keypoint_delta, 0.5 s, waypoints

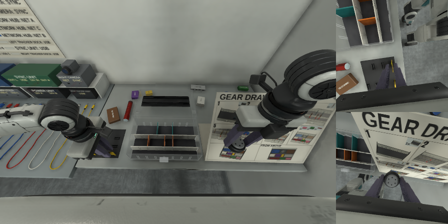R 234 363 154, 0 100 0, 100 0 0, 56. L -251 470 158, 0 100 0, -1 0 -100, 17. Base. Head 0 52. Camera 519, 0 79 62, 100 0 0

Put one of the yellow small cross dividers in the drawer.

R500500500507500500493500500 L500517500500501500500501500 B499500500 E501500
